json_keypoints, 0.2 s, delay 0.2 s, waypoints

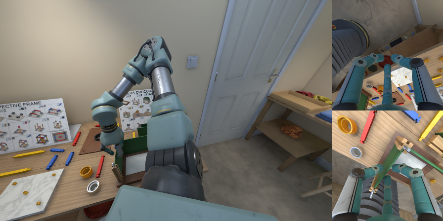R 328 -364 151, 3 6 -100, -90 -43 -6, 24, tips 0 -20 147, 17 10 147, -17 10 146. L 598 85 181, 0 0 -100, 91 41 0, 20, tips 0 18 147, 15 -9 146, -15 -9 146. Base. Head -80 35. Camera 41 -89 621, 14 -81 -57, -98 -17 0
{"right": {"points": [324.0, -370.6, 271.2, 347.9, -354.5, 152.7, 308.5, -373.2, 150.3], "thumb": [0.0, -20.0, 146.8], "index": [16.8, 10.1, 146.6], "middle": [-17.3, 10.1, 146.3]}, "left": {"points": [597.7, 85.9, 301.0, 615.8, 93.6, 181.0, 579.4, 77.3, 181.1], "thumb": [0.0, 18.0, 146.6], "index": [15.4, -9.0, 146.3], "middle": [-15.5, -9.0, 146.3]}, "base": [0.0, 0.0, 0.000], "head": [-1.396, 0.610]}

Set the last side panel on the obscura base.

{"right": {"points": [321.3, -386.6, 342.8, 356.6, -364.5, 225.1, 294.6, -394.1, 221.1], "thumb": [0.0, -32.0, 146.8], "index": [27.9, 16.1, 146.5], "middle": [-28.4, 16.2, 146.3]}, "left": {"points": [597.7, 85.8, 301.2, 616.0, 93.6, 181.1, 579.2, 77.1, 181.2], "thumb": [0.0, 18.2, 146.6], "index": [15.7, -9.2, 146.4], "middle": [-15.8, -9.3, 146.5]}, "base": [-0.9, 0.1, -0.001], "head": [-1.381, 0.612]}
